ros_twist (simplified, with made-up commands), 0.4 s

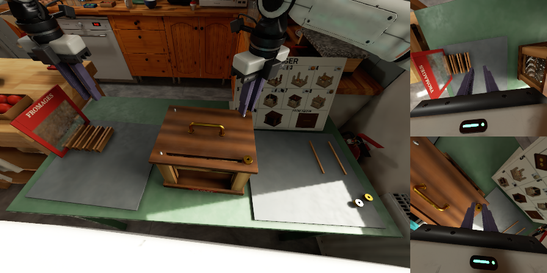R 507 -83 229, 0 1 -100, 61 -79 0, 21. L 506 411 239, 0 0 -100, -1 -100 0, 27. Base. Head 6 53. Camera 144 8 547, 60 6 -80, 10 -99 0

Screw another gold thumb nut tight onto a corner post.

right_twist: {linear: {x: 0.001, y: 0.001, z: -0.012}, angular: {x: 0.00, y: 0.00, z: 0.00}}
right_gripper: {position: 0.015}
left_twist: {linear: {x: 0.000, y: 0.000, z: 0.000}, angular: {x: 0.00, y: 0.00, z: 0.00}}
left_gripper: {position: 0.027}
cmd_vel: {linear: {x: 0.000, y: 0.000}, angular: {z: 0.000}}
head: {pan: 0.00, tilt: 0.00}
